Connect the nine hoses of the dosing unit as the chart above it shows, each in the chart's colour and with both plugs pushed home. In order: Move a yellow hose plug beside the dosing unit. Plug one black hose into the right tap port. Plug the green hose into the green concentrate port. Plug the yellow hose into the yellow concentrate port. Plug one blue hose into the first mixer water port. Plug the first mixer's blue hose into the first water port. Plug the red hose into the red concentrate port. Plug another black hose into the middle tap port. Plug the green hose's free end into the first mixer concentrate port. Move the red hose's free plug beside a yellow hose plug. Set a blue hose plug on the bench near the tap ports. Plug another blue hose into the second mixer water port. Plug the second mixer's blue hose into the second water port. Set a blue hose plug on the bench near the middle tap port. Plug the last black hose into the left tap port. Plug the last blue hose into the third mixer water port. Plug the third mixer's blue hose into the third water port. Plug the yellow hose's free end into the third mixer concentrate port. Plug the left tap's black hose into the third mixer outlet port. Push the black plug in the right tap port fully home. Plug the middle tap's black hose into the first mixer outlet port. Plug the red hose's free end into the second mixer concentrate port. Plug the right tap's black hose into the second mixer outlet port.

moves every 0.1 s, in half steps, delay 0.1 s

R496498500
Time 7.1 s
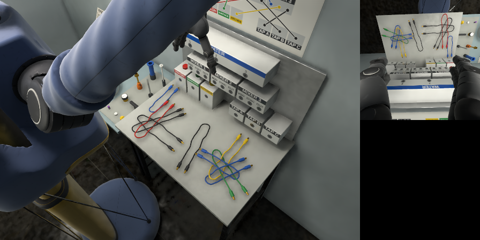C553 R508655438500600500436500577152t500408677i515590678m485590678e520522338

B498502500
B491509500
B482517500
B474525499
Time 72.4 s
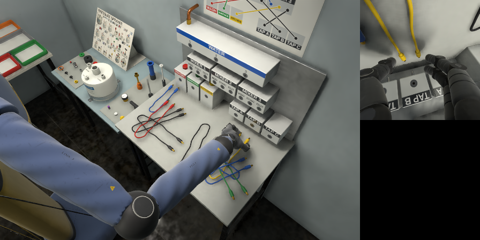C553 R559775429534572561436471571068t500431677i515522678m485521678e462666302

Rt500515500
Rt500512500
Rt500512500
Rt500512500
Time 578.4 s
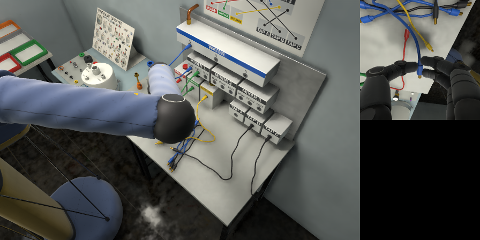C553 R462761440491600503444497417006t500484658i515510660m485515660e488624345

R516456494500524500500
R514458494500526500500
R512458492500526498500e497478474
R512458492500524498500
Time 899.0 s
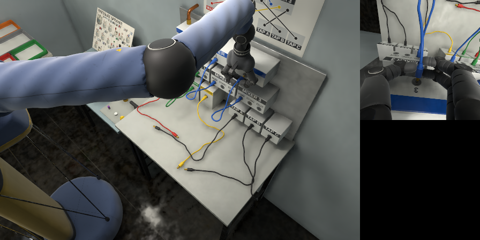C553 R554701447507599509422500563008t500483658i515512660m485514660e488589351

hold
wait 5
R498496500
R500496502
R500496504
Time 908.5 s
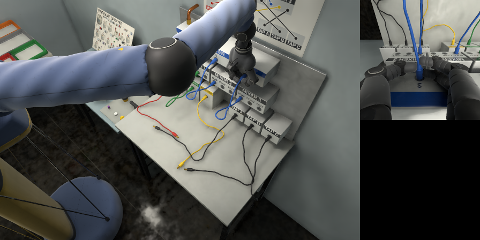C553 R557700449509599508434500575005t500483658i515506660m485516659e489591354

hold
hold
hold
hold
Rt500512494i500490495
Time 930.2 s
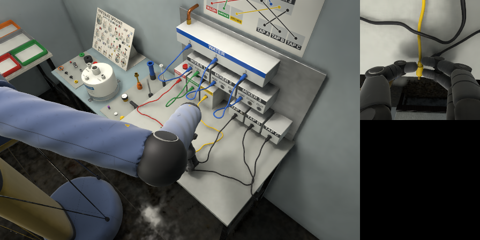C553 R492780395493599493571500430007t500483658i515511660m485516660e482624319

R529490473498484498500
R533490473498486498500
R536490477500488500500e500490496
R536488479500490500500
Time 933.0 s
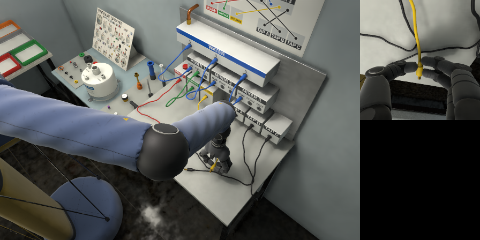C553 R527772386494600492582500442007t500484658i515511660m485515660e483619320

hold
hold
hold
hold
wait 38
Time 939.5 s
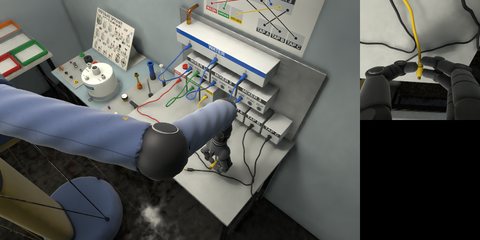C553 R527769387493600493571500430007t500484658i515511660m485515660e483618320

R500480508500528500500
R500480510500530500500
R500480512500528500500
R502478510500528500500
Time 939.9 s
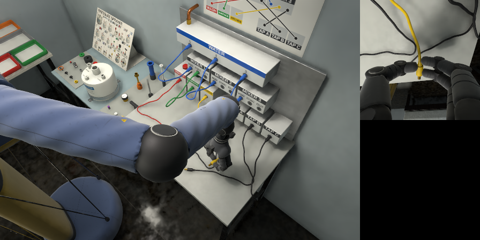C553 R528765389492600495554500416007t500484658i515511660m485515660e483618319

R502480508498528500500
R502478508500530500500
R502480508500528500500
R502480506500528500500
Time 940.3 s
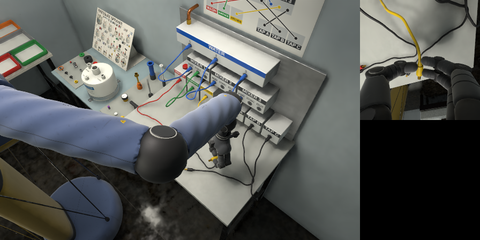C553 R529761390490599496535500406007t500484658i515511660m485515660e483618318

R502480508500528500500
R502482506498528500500
R502482506498528500500
R502482506500530500500
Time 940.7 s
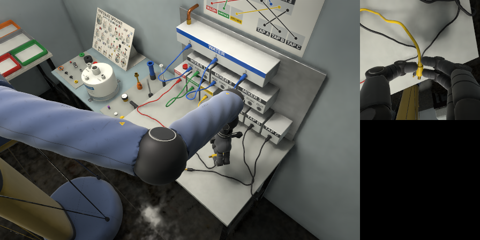C553 R530758392490599498516499401007t500484658i515511660m485515660e482618317

R502484504500530500500
R500484504498528500500e502498508
R502482506498528500500
R502482508500528500500
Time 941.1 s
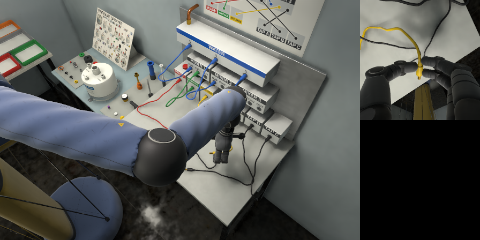C553 R531755393489599499494499400007t500484658i515511660m485515660e482617317

R502486506500528500500
R502486504498528498500
R502484504498530500500
R502484502498530500500
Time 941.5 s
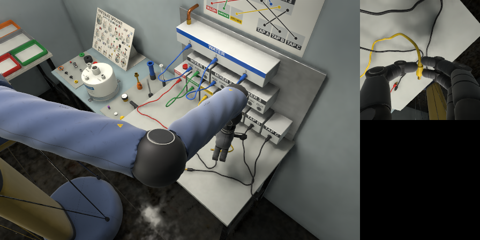C553 R532753394490599501473498404007t500484658i515511660m485515660e482617316

R502486502498528500500
R502484504498528500500
R502484504498528500500
R502484504498528500500
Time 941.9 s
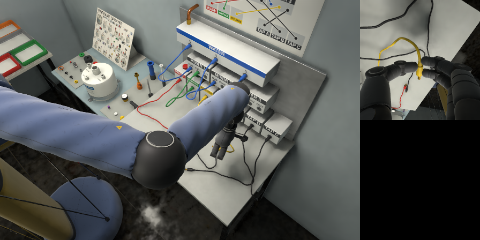C553 R533750394489599502453497412007t500484658i515511660m485515660e482618315

R502486504498528500500
R502484504500528502500
R502486502498528502500
R504486502498528502500
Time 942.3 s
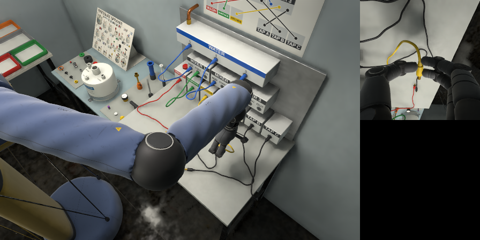C553 R534748395489599503436495423007t500484658i515511660m485515660e481618314

R502486506498530500500
R502486506498530500500
R502488506498528502500e504500512
R502486506498528504500
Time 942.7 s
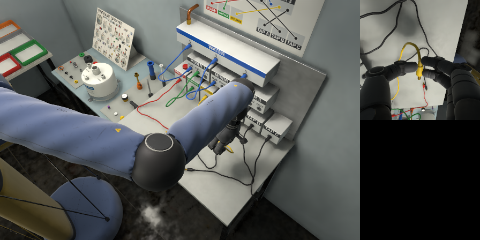C553 R535746396489599504421494439007t500484658i515511660m485515660e481618314

R504486506498528502500
R504486506498528502500
R502486504498528502500
R502486506500528504500
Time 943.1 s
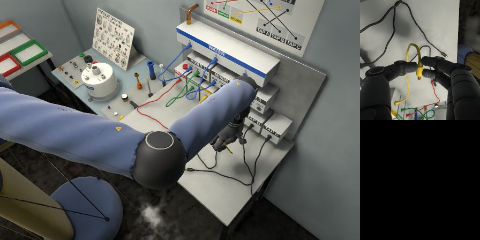C553 R537744397487599506410491457007t500484658i515511660m485515660e482618315

R502488504500528504500
R504488506498528504500
R502486508498528504500
R502486508500528504500
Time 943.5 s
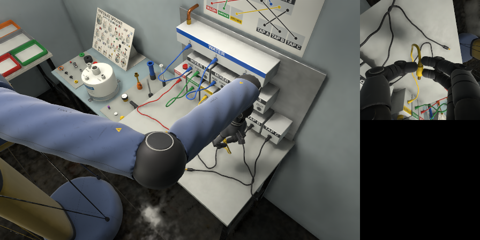C553 R538742399486599508404488477007t500484658i515511660m485515660e482619315

R502488506500528504500
R502486506500528504500
R504486508500528504500
R504486508500528504500
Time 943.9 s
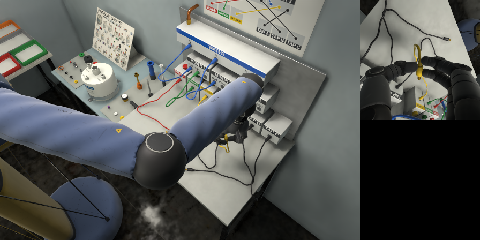C553 R539739400484598511401485497007t500484658i515511660m485515660e482619315

R504486510500528504500
R504488510500528504500e502500508
R504488512502528504500
R506486514502528504500
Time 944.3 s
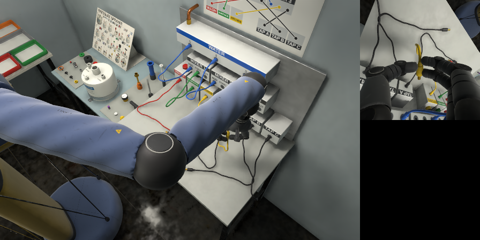C553 R541738402484598515403482518007t500484658i515511660m485515660e482619315

R506486514502528504500
R506490516502528504500
R506490516502528504500
R506488520502528504500
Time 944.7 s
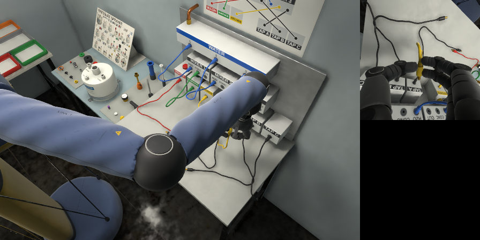C553 R543736405484597520410478537007t500484658i515511660m485515660e482620315

R508490524502528506500
R513492532504528506500
R515494536504528504500
R513494532502526504500
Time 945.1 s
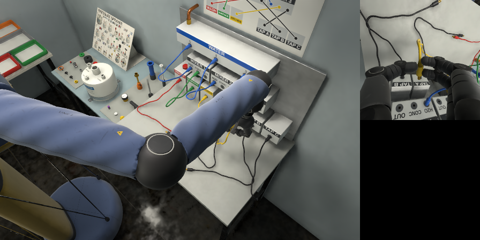C553 R546735411485596525420473554007t500484658i515511660m485515660e482622317

R511492528502520504500
R506494524502514502500
R504494518502510500500
R500494510502506500500
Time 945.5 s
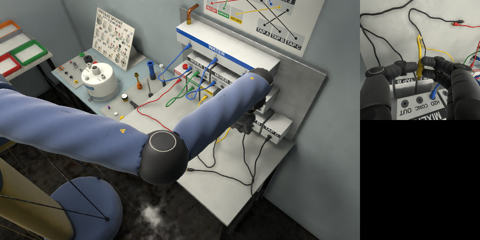C553 R548734417486595529429471564007t500484658i515511660m485515660e483624320

hold
hold
hold
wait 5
R496496500498502500500
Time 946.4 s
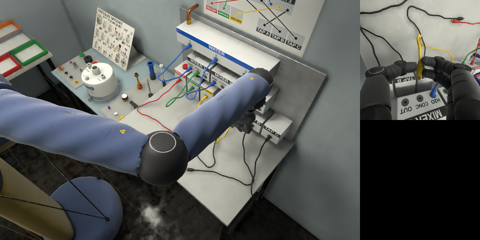C553 R549734418487595530430470565007t500484658i515511660m485515660e483624319

hold
hold
R498496500
hold
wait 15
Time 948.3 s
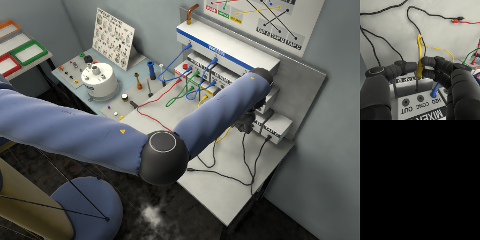C553 R549734418487595529431470565007t500484658i515511660m485515660e483624320

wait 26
R500496494
R504496486
R510496480500500500500
R514496478
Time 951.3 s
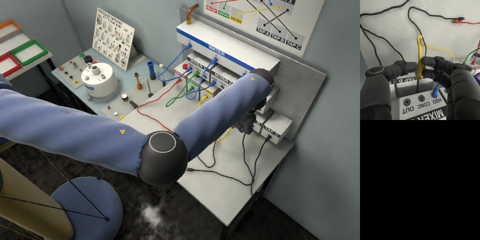C553 R549734416487595529431470566007t500484658i515511660m485515660e483624319

R518496478
R522496482500500500500e506498520
R526496489
R528494493500502500500
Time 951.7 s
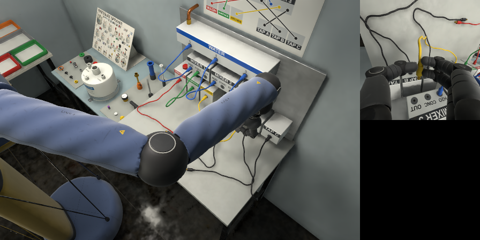C553 R554734412487594530431469565007t500484658i515511660m485515660e483624319

R522496494
R516496496500502500500
R506496498
R500496500
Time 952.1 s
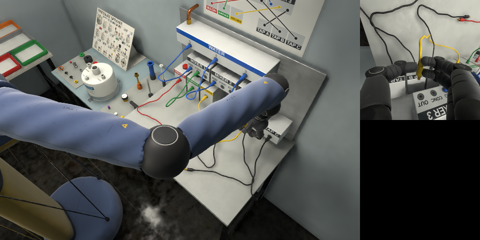C553 R559734410486594531431469566007t500484658i515511660m485515660e484623323

hold
hold
hold
R494500496
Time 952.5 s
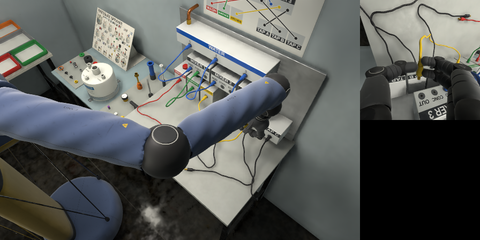C553 R560734410487594531432469566007t500484658i515511660m485515660e484623323

R492506490
R488512484
R484516480
R482518478
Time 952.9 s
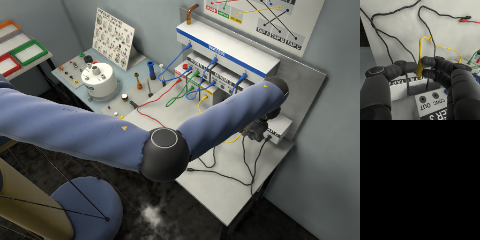C553 R559736408487594531431469566007t500484658i515511660m485515660e483624322

R482518478
R484520480
R484522480
R484520478
